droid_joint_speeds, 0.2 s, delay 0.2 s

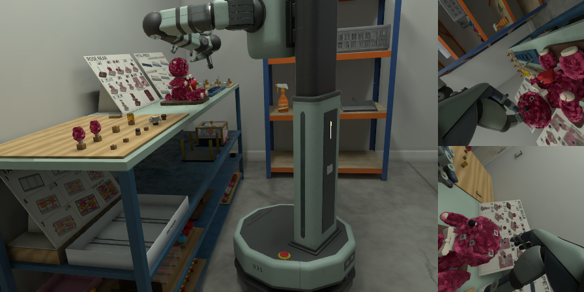R joints 108 20 69 62 28 -29 -102, 663 -27 1029, 29 14 -94, 26 94 22, 81, tips 12 -10 103, 17 89 104, 4 89 105, -11 90 102. L joints 90 38 68 132 -17 71 -172, 508 40 992, 91 26 -33, -29 96 -3, 0, tips 13 -29 105, 14 -46 106, 5 -36 62, -9 -34 55. Torso joints 710. Base. Camera -676 1107 1026, 67 -68 -28, -72 -69 -7

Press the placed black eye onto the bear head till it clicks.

[-0.06, -0.75, -0.46, -1.17, 0.12, -0.75, -0.09, 0.00, 0.000, 0.000, 0.000, 0.000, 0.000, 0.000, 0.000, 0.000, 0.000, 0.000, 0.000, 0.000, 0.49, -0.80, -0.82, -0.30, -0.68, 0.39, 0.20, 1.00, 0.002, -0.013, 0.001, 0.000, 0.000, 0.000, 0.000, 0.000, 0.000, 0.000, 0.000, 0.000, 0.003, 0.000, 0.000, 0.00]
